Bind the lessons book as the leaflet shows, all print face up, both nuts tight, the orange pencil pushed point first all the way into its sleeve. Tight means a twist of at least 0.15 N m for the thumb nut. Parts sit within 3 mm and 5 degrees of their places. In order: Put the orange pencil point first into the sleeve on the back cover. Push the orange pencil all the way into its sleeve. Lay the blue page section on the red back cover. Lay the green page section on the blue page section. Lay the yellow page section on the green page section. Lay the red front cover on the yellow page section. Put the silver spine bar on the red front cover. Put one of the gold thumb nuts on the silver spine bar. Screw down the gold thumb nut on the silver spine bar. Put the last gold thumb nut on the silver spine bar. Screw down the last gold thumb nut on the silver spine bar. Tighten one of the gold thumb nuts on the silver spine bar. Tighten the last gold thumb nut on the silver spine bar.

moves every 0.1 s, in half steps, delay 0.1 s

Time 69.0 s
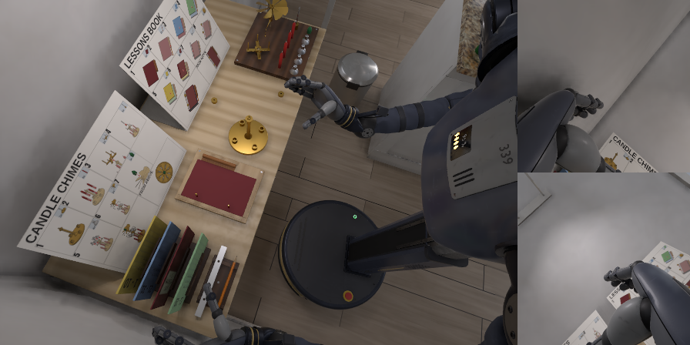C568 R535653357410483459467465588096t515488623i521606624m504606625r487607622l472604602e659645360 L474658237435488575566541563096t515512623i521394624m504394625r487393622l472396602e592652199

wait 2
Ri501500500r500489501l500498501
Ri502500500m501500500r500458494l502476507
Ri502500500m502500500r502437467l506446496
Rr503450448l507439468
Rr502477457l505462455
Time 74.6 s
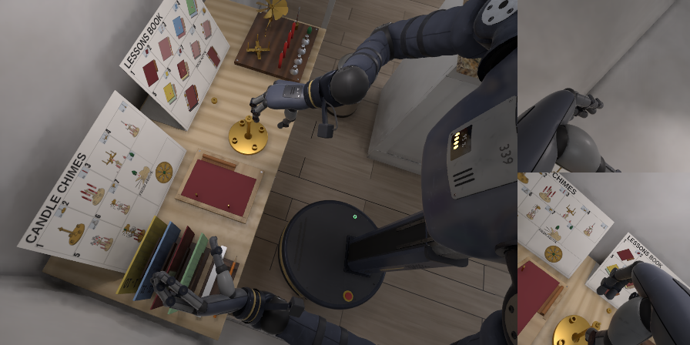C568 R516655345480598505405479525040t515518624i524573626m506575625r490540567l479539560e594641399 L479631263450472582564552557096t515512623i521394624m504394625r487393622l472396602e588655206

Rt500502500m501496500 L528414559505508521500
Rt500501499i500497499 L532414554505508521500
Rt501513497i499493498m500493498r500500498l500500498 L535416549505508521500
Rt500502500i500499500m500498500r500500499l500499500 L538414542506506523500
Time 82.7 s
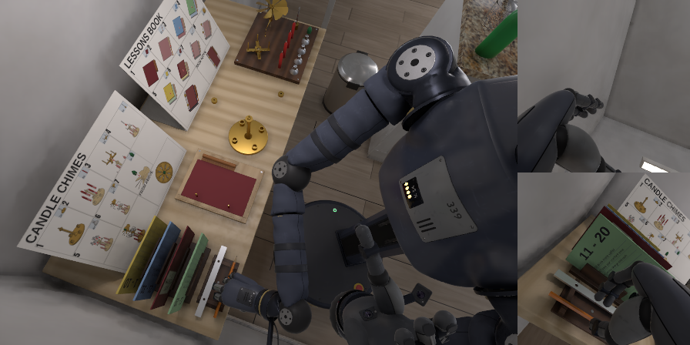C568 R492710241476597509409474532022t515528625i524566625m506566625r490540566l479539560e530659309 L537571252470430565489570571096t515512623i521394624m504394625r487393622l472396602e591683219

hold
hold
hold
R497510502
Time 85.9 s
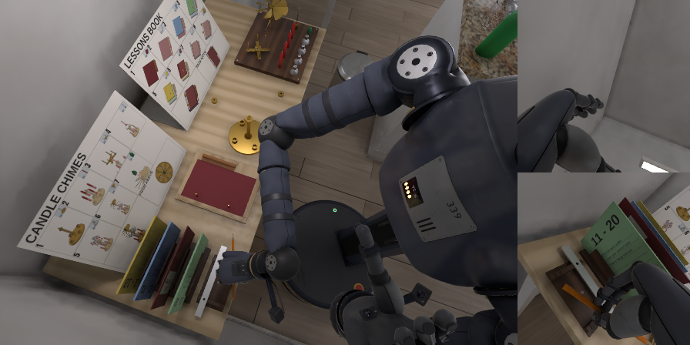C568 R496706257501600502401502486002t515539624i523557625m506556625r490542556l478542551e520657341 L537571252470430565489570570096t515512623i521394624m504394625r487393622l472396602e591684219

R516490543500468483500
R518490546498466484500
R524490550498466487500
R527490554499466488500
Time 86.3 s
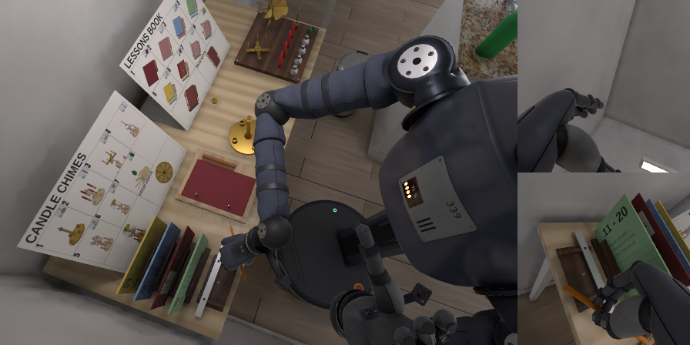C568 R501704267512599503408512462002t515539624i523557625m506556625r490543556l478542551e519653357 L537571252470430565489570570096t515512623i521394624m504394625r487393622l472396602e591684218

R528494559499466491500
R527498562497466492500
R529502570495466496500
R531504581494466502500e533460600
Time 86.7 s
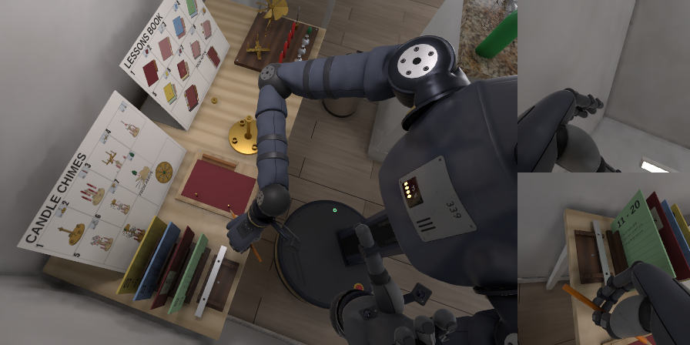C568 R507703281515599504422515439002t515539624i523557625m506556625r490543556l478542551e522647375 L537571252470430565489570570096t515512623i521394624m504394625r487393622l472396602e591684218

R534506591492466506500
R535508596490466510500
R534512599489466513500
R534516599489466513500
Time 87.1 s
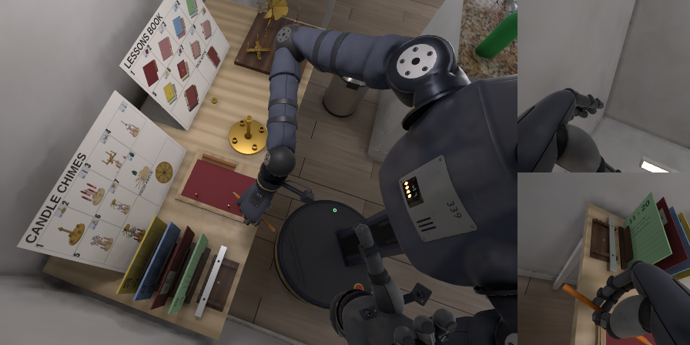C568 R514705301507600501439505421002t515539624i523557625m506556625r490543556l478542551e534637398 L537571252470430565489570570096t515512623i521394624m504394625r487393622l472396602e591683218

R534518601490466510500
R534520601490466510500
R530530589490472510500t501516494
R527542572491478509500
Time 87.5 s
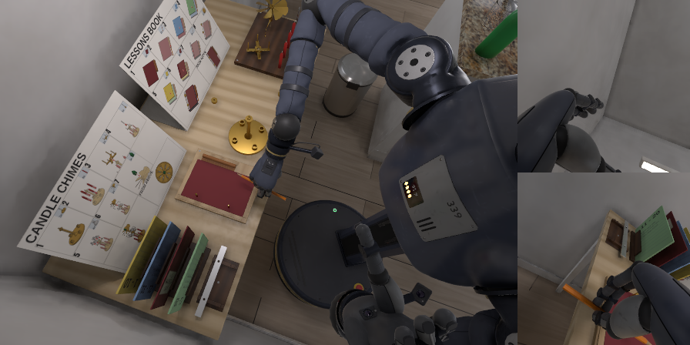C568 R521709322499600494460494409002t515539624i523557625m506556625r490543556l478542551e549622413 L537571252470430565489570570096t515512623i521394624m504394625r487393622l472396602e591683218

R521548549496484505500
R511542529498492501500
R504526512498496501500
R502510503
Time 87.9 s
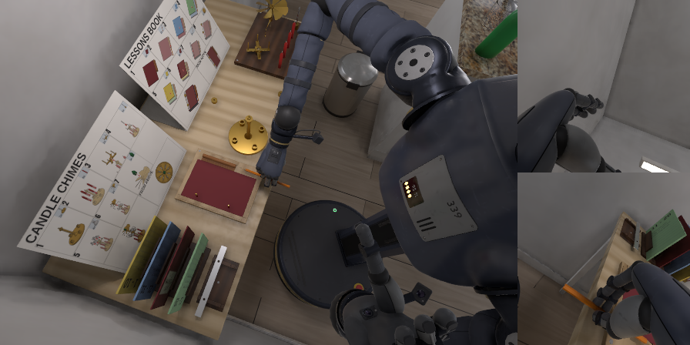C568 R524718329497600491467491406002t515539624i523557625m506556625r490543556l478542551e551621414 L537571252470430565489570570096t515512623i521394624m504394625r487393622l472396602e591683218

hold
hold
hold
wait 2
R499498498
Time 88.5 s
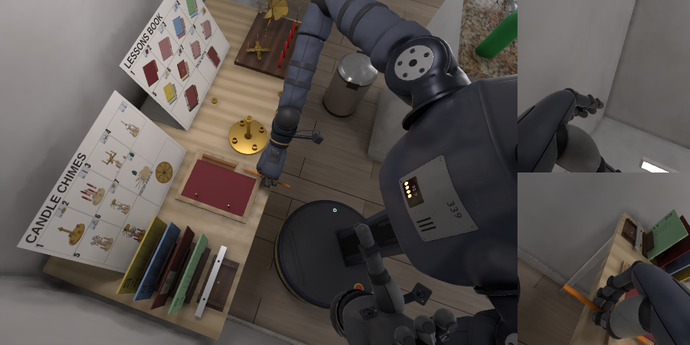C568 R524718329497600491467491406002t515539624i523557625m506556625r490543556l478542551e551621414 L537571252470430565489570570096t515512623i521394624m504394625r487393622l472396602e591683218

hold
hold
hold
R495504506500496497500
R489506513
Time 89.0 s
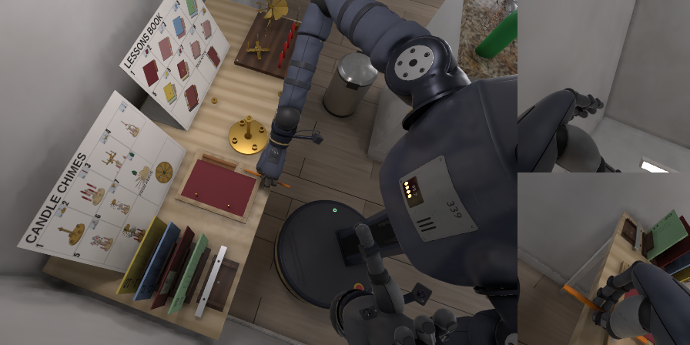C568 R524718329497600491468491406002t515539624i523557625m506556625r490543556l478542551e550620414 L537571252470430565489570570096t515512623i521394624m504394625r487393622l472396602e591683218

R488504511500496500500
R498502504500498500500
Rt500515494
hold
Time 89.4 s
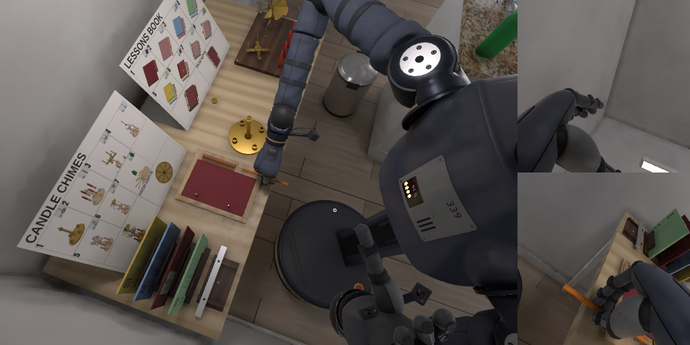C568 R522719331498600491470491405002t515539624i523557625m506556625r490543556l478542551e548619413 L537571252470430565489570570096t515512623i521394624m504394625r487393622l472396602e591683218

hold
hold
R499500498
R497500500
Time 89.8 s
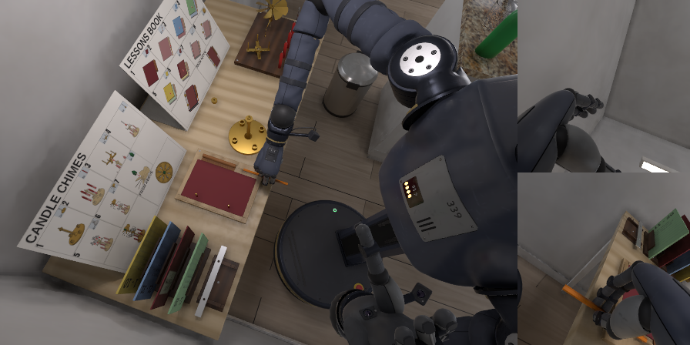C568 R522719331498600492470491405002t514539624i523556625m506556625r490543556l478542551e548619413 L537571252470430565489570570096t515512623i521394624m504394625r487393622l472396602e591683218

R494500499
R490500500
R488500501
R488500501
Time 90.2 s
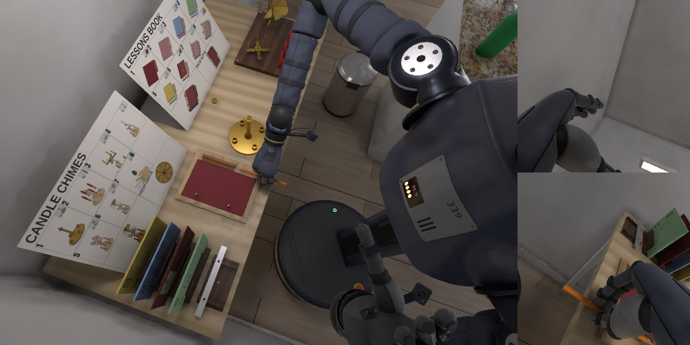C568 R520719331498600492470491405002t514539624i523556625m506556625r490543556l478542551e546618413 L537571252470430565489570570096t515512623i521394624m504394625r487393622l472396602e591683218

R490500503
R490500503
R490498503
R490500503
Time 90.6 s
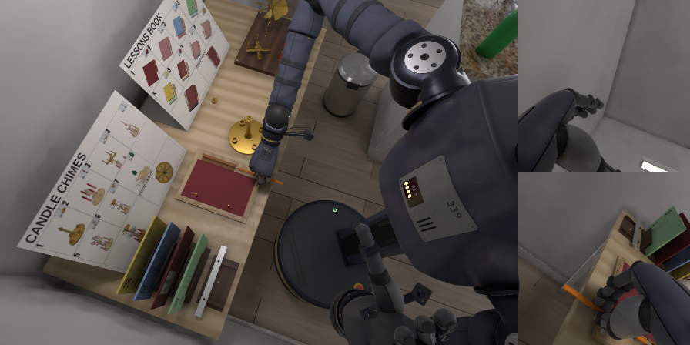C568 R518719331498600492470491405002t514539624i523557625m506556625r490543556l478542551e544617412 L537571252470430565489570570096t515512623i521394624m504394625r487393622l472396602e591683218

R492500503
hold
hold
hold
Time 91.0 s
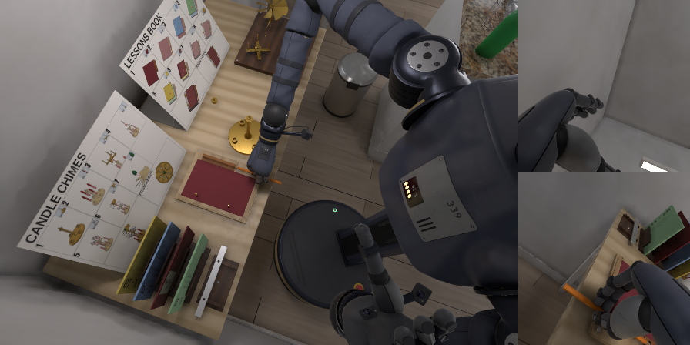C568 R517719332498600492470491405002t514539624i523557625m506556625r490543556l478542551e543616411 L537571252470430565489570570096t515512623i521394624m504394625r487393622l472396602e591683218

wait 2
R502500499
hold
R502500499
hold
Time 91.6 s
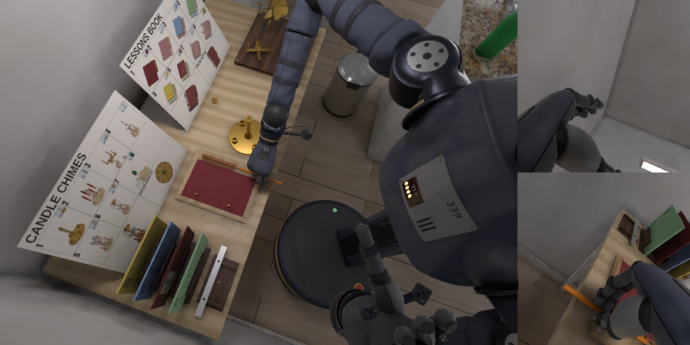C568 R517719331498600492470491405002t514539624i523557625m506556625r490543556l478542551e543616411 L537571252470430565489570570096t515512623i521394624m504394625r487393622l472396602e591683218

hold
R488500504
R476500508
R467500512
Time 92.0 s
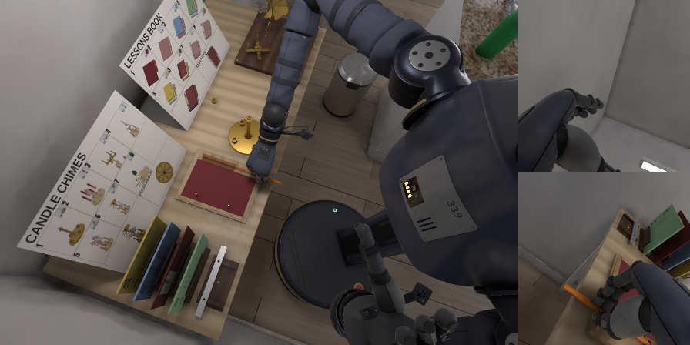C568 R515719332498600491470491405002t514539624i523557625m506556625r490543556l478542551e539614410 L537571252470430565489570570096t515512623i521394624m504394625r487393622l472396602e591683218

R463500514501500502500e454466474
R460498517e469474481
R465498516e486488491
R466498517e490492493
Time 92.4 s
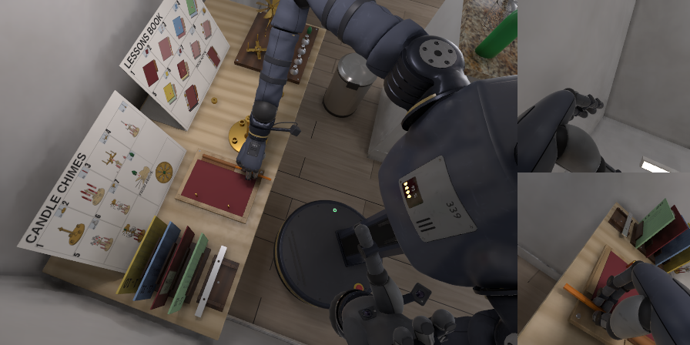C568 R507719336497600492470491405002t514539624i523556625m506556625r490543556l478542551e532609406 L537571252470430565489570570096t515512623i521394624m504394625r487393622l472396602e591684219

R466500515501500502500e489496491
R467502512e489498491
R468502511e494500495
R480500507e494500495
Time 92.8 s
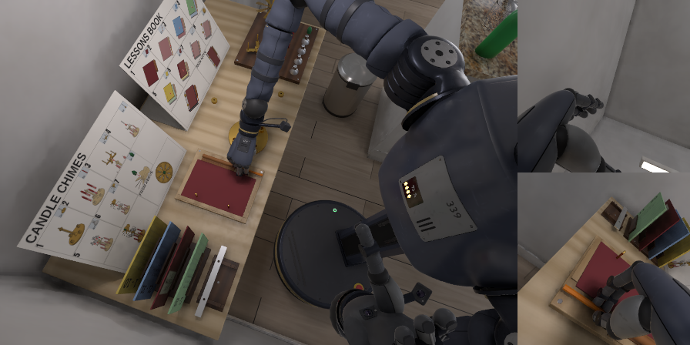C568 R500719339497600492470492405002t514539624i523556625m506556625r490543556l478542551e530608404 L537571252470430565489570570096t515512623i521394624m504394625r487393622l472396602e591684219

hold
hold
hold
R500500500t501511496i500494498m500494497
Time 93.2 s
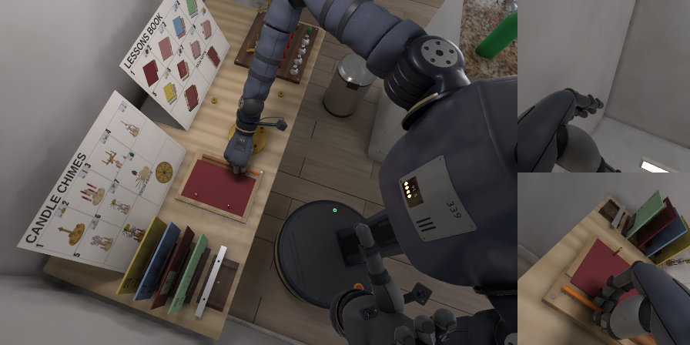C568 R499719339497600492470492405002t514539624i523556625m506556625r490543556l478542551e530608404 L537571252470430565489570570096t515512623i521394624m504394625r487393622l472396602e591684219

Rt500504499i500498499m500498499
Rt500499500i500501500m500501500
R502500499t500498500i499502500m500502500
R508500497t500497500i499503500m500503500
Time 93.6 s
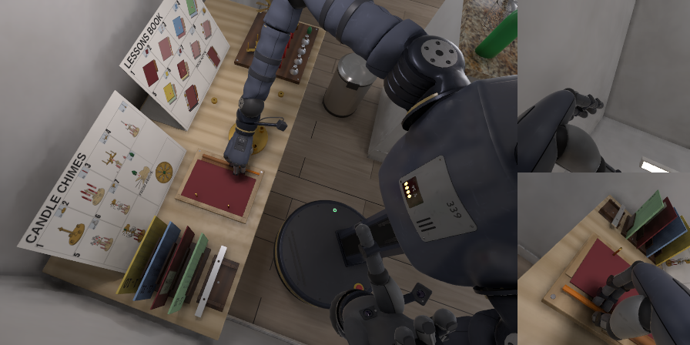C568 R499719339497600492470492405005t514537624i523558625m506558626r490543556l478542551e530608404 L537571252470430565489570570096t515512623i521394624m504394625r487393622l472396602e591683219

R516500495500502500500t500496500i500504500m500504500
R524502495499504498500t500493500i500505500m500504500r500498504l500499504
R526502496499504498500t501504500i501496500m500495500r500497510l501497509
R518502497t501504500i501496500m500494499l501498508
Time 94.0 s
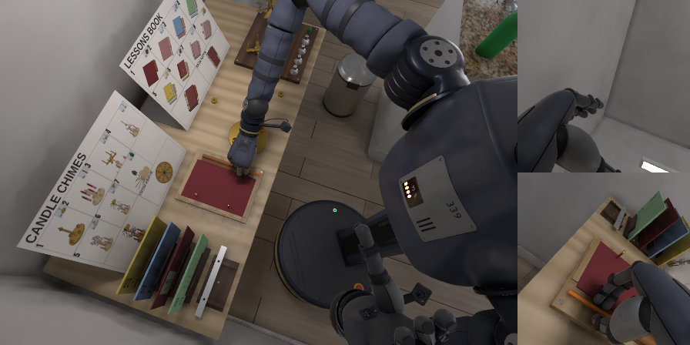C568 R503719338497600492468491406012t514534624i523561625m506561626r490541560l478540555e533609406 L537571252470430565489570570096t515512623i521394624m504394625r487393622l472396602e591683219

Ri500495500
Rt501499500i500495500m500499499
Ri500495500
R500500500500502500500t501501500i500499500
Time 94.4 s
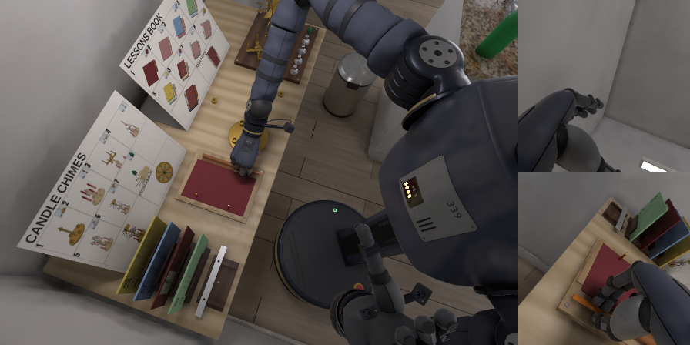C568 R504719337497600492468491406005t514536624i524556626m506557625r490540566l479539560e534609406 L537571252470430565489570570096t515512623i521394624m504394625r487393622l472396602e591684219

Rt502508498i499498498m500496499r500500499l500500499
Rt502515495i498495497m499494497r500500497l500500497
Rt503517494i498492497m499492497l501500497
Rt502516494m499492496r500500497
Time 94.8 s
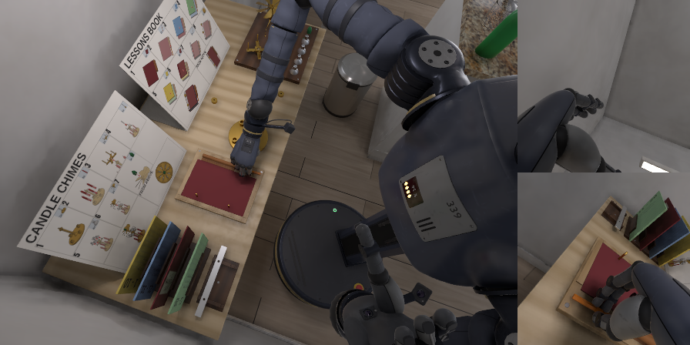C568 R504719338497600492467491406002t514539624i523556625m506556625r490540563l479539557e534610407 L537571252470430565489570570096t515512623i521394624m504394625r487393622l472396602e591684219

Rr500500497l501501498
Rl501500498
R496500501r500500497l500500498
R492500503500498500500r500501497l500500498
R488500504
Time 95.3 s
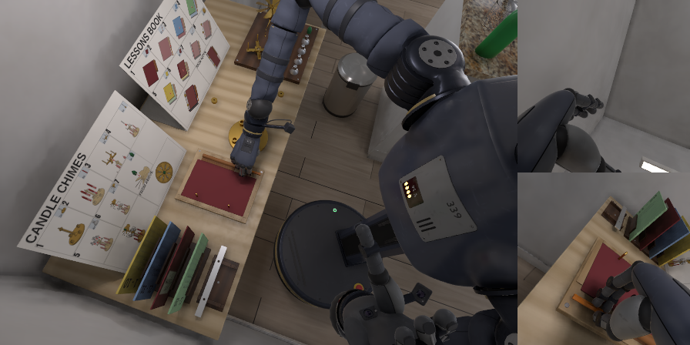C568 R504719338497600492467491406002t514539624i523556625m506556625r490540560l479539554e533609406 L537571252470430565489570570096t515512623i521394624m504394625r487393622l472396602e591684219

R486500505500500500500t502514495r500501498l500501498
R488500504
R489500505
R488500504t501514495r500501499l500501499
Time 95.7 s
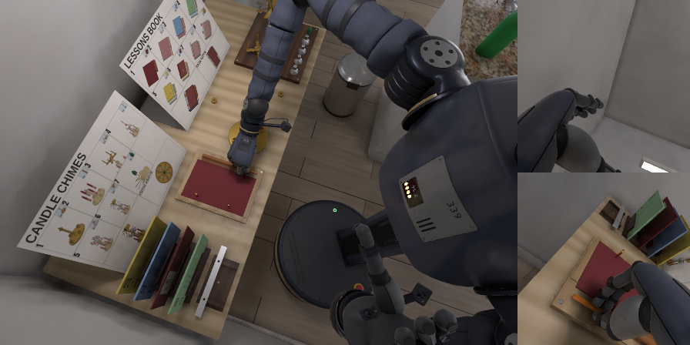C568 R501719338497600492468491406001t514539624i523556625m506556625r490541557l478540552e532608405 L537571252470430565489570570096t515512623i521394624m504394625r487393622l472396602e591684219

R488502504
R488502504
R487502507t500507498i499495498m500495498r500501499
R503502500t499501499i500497498m500497499r500501501l501500501
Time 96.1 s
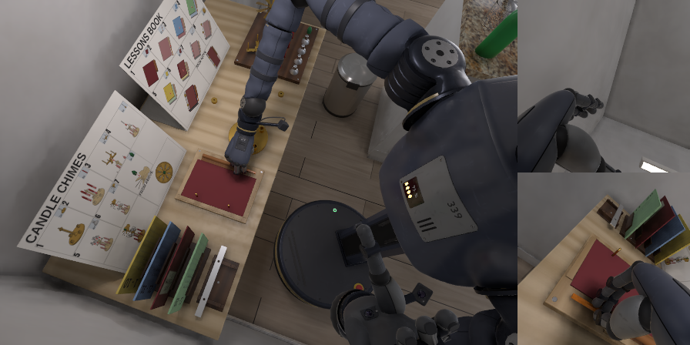C568 R499718339497600492468491406000t515542623i523555625m506555624r490542557l478541552e531607404 L537571252470430565489570570096t515512623i521394624m504394625r487393622l472396602e591683219

R506504498t498500500r500500502l501499502
hold
Rt500502499i500499500m500499500r500499503l500499502
Rt500503499
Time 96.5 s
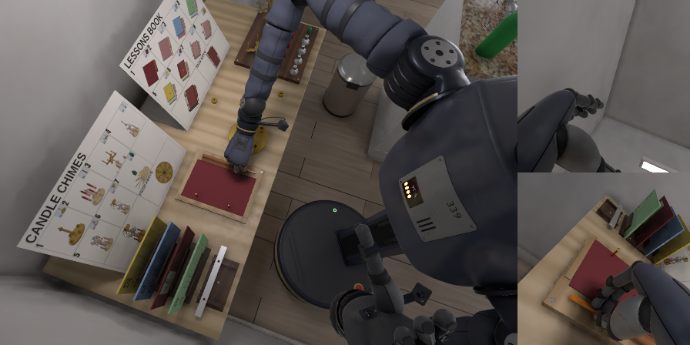C568 R500718339497600492468491406000t513540623i524554624m506554624r490542559l479540553e531608405 L537571252470430565489570570096t515512623i521394624m504394625r487393622l472396602e591684219

hold
R500506503i499499500l501500501
R498506504
R494506505
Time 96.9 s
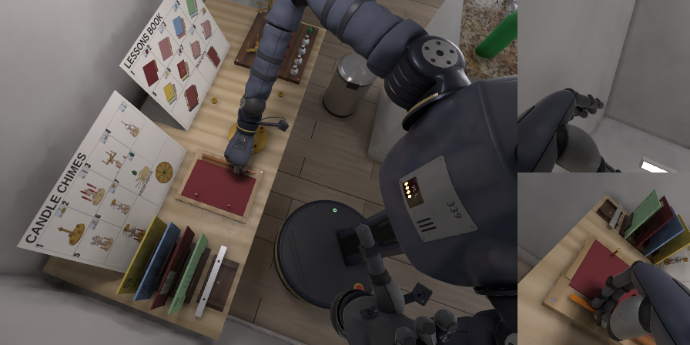C568 R499718339497600492468491406000t513541623i523554625m506554624r490541561l479540555e531608404 L537571252470430565489570570096t515512623i521394624m504394625r487393622l472396602e591683219

R491506504
R489506505
R489506505
R491506504
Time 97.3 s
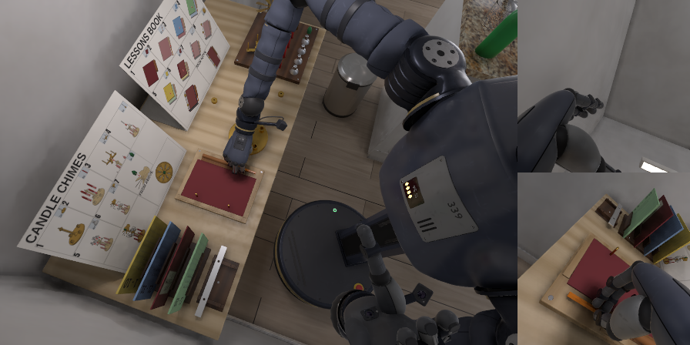C568 R498718339497600492468491406000t514541623i523555625m506556625r490541561l479540555e530607404 L537571252470430565489570570096t515512623i521394624m504394625r487393622l472396602e591684219

hold
hold
hold
R498500501
hold
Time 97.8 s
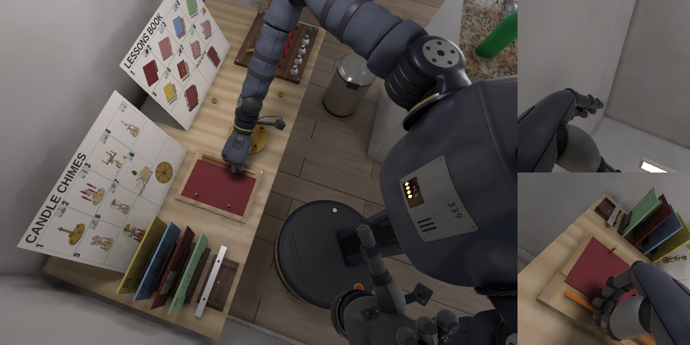C568 R498718339497600492468491406000t515540623i523555625m506556625r490541561l479540555e530607404 L537571252470430565489570570096t515512623i521394624m504394625r487393622l472396602e591684219

hold
hold
Ri500497499m500497498
R500500500
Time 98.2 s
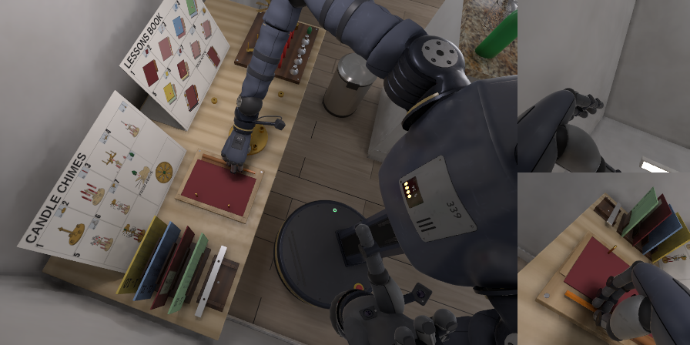C568 R497718340497600492468491406000t514540623i523555625m506555625r490541561l479540555e530607404 L537571252470430565489570570096t515512623i521394624m504394625r487393622l472396602e591684219

hold
hold
hold
R498504501t499502499i499498499
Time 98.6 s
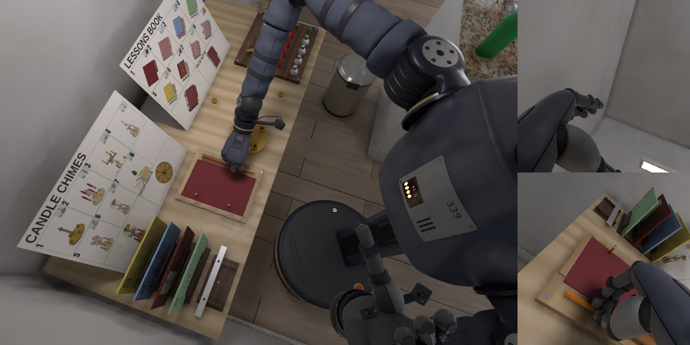C568 R497718339497600492467491406000t514540623i524555625m506555624r490541561l479540555e530607404 L537571252470430565489570570096t515512623i521394624m504394625r487393622l472396602e591684219

R498508501t500501500i500499500m500499500
Rt500499500i500501500m500501500
R500502503t500498500i500502500m500502500
R501490502t500497500i500503500m500504500
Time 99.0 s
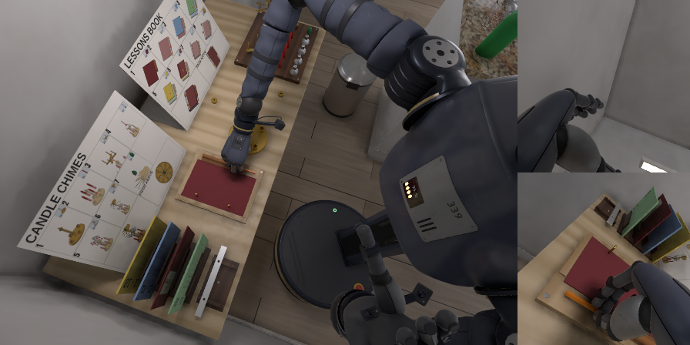C568 R497718340497600492468491406002t514539623i524556625m506556624r490541561l479540555e530607403 L537571252470430565489570570096t515512623i521394624m504394625r487393622l472396602e591683219

R505476496500504500500t502500500i500499500m500501501r500499505l500499504
R513472493500514500500t502507499i499496499m500498500r500499504l500499503
R518478494498526501500t502508498i499495499m500496499r500500501l500500501
R521488495498534501500t500501501i500496500m500496500r500500502l500500502
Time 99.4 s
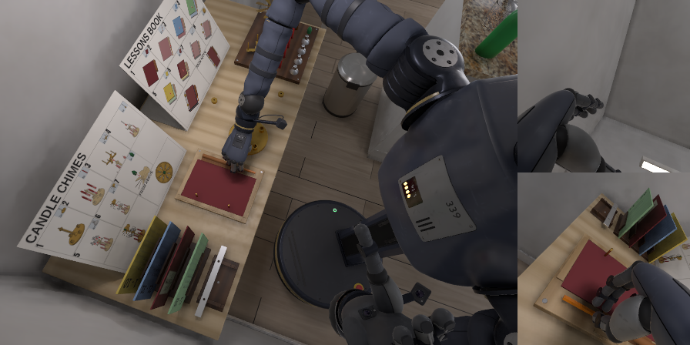C568 R499714339496600492461491408000t515541623i523554625m506556624r490540564l479539558e536607408 L537571252470430565489570570096t515512623i521394624m504394625r487393622l472396602e591684219

R522496496498538501500t500499502i501498501m500497501e565540535
R520498498498538501500i501497501e558540525
R518496497500538503500t500501500i500499500m500501500
R520496498501538502500t501508497i499495498m500496498r500500499l500500499
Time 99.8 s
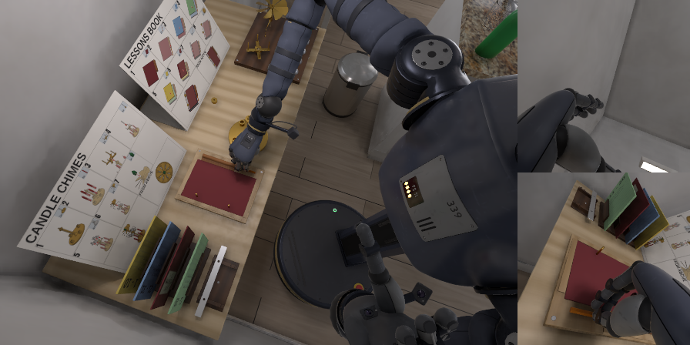C568 R503713338494600493437490423000t515541625i524552626m506553625r490540566l479539560e548615414 L537571252470430565489570570096t515512623i521394624m504394625r487393622l472396602e591683218

R521494495500538503500t501514495i498492497m499493497r500500497l500500497
R520494493497538502500t502517494i498491497m499491497l501500497
R520496493497540502500r500500497l501501497
R520498493498540501500t502515494r500500497l501501497
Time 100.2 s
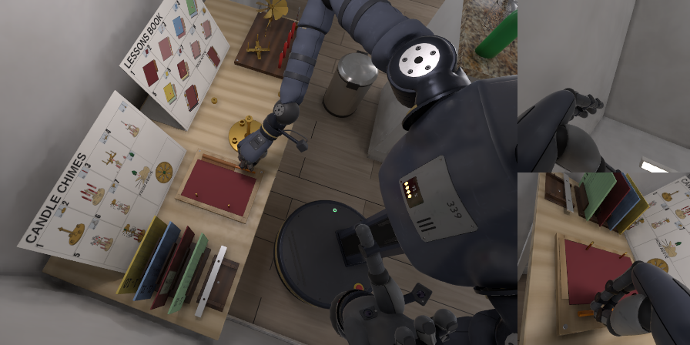C568 R507712337490599494418489444000t515545624i524550625m506550624r490540563l479539557e551618415 L537571252470430565489570570096t515512623i521394624m504394625r487393622l472396602e591683218

R521500495500538500500r500500497
R520498493501538502500t502514494i497493497r500500497l500500498
R521498492500538503500r500500497l500500498
R520500493498538501500l500500498
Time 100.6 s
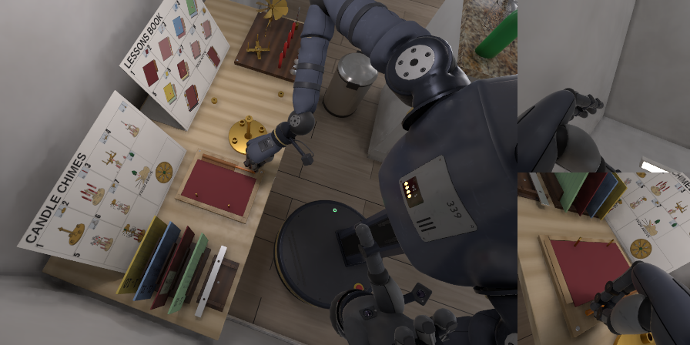C568 R512711336488599497405487470000t515545624i524550625m506550625r491540560l479540554e550624413 L537571252470430565489570570096t515512623i521394624m504394625r487393622l472396602e591683218

R519500496500538500500i497492497r499501498l500501498e479536478
R518502497501536502500t502515494e478536476
R515506497501532502500r500501499l500501499
R510514497500526500500t502514495r500501499l500501499
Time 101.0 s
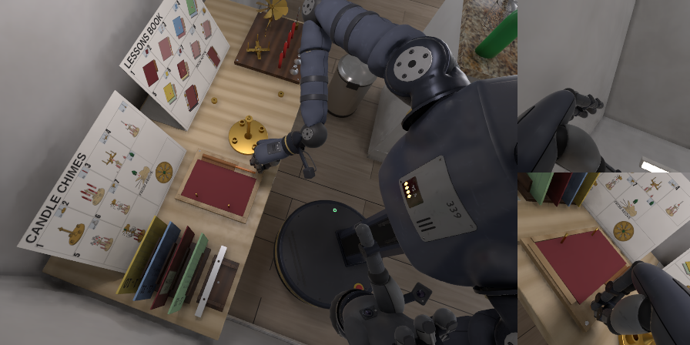C568 R515711336486599499401486497000t515545624i524550626m506550625r490541557l479541552e546631408 L537571252470430565489570570096t515512623i521394624m504394625r487393622l472396602e591683219

R504520499500518500500t502513495i498492497m500494497r500501499
R498526501500510500500i498493497r500502499
R494530502t501512495m500495497r500501500
R494520499t501511495i498494497l500500501
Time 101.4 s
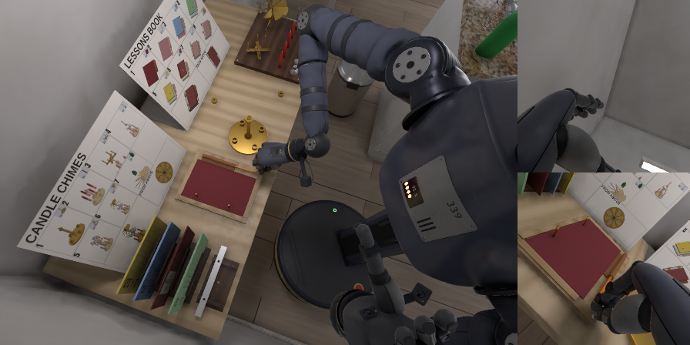C568 R516716336486599501401486508000t515545624i524550626m506550625r490543556l478542551e545637405 L537571252470430565489570570096t515512623i521394624m504394625r487393622l472396602e591683218

Rt502513495i498493497m500494497
R500500500t502516494i498492497m499493497
Rl501500500
Rt501514495
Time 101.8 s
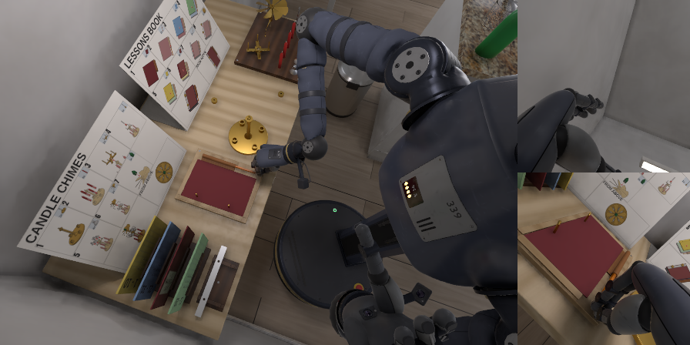C568 R516718335486599501401486508000t515545624i524551626m506550625r490543557l478542552e545637405 L537571252470430565489570570096t515512623i521394624m504394625r487393622l472396602e591683218

Rt501511495i498493497m500495497
Rt501510496
R500500503l500499500
Rt502514494i497493497m500493497
Rt502515494
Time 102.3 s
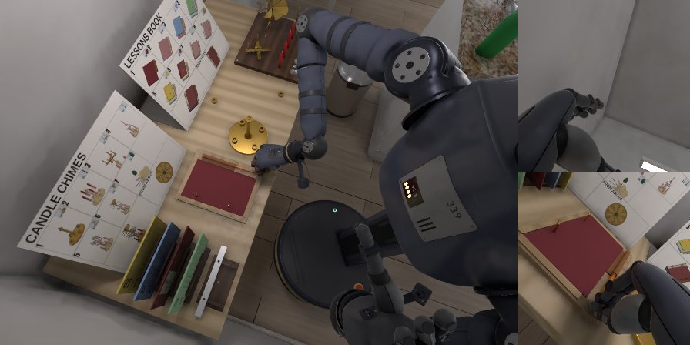C568 R515718336486599501401486508000t515545624i524550625m506550625r490543557l478541552e545637405 L537571252470430565489570570096t515512623i521394624m504394625r487393622l472396602e591683218

Rt502514494
Rt502513495m500494497l500501500
Rt502512495
R496500501i498493497
R493500500t501512495m499495497l501500500
R491500501
R493500500t501514495i498492497m499494497
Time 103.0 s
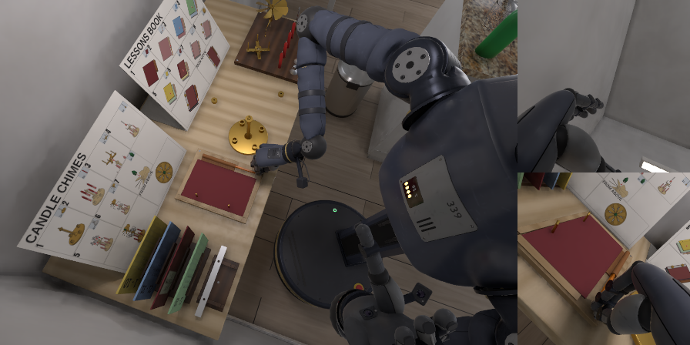C568 R514718336486599501401486508000t515545624i524551625m506550625r490543557l478542552e545636405 L537571252470430565489570570096t515512623i521394624m504394625r487393622l472396602e591683218

R494500502t502515494i498491497m500493497
R494500502
R492500503t501511496i498494497m500495497
R491502504t501508497i498496498m499496498
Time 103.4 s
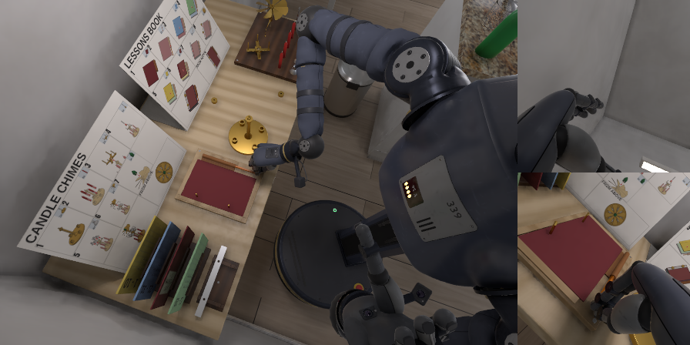C568 R513718336486599501401486508000t515545624i524550626m507550625r490543557l479542552e545636406 L537571252470430565489570570096t515512623i521394624m504394625r487393622l472396602e591683218

R491500504r500500501l500499501
R492500503t501512495i498493497m499494497
R492500503t501513495
R492500503t501513495
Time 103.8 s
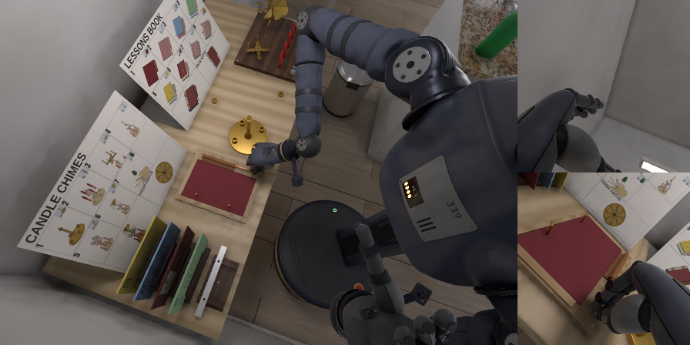C568 R511718337486599501401486508000t515545624i524550625m505550625r490543558l478541552e544635406 L537571252470430565489570570096t515512623i521394624m504394625r487393622l472396602e591683218

Rt502514494i497493497m500493496r499500499l500501499
hold
R500500500
Ri498493497
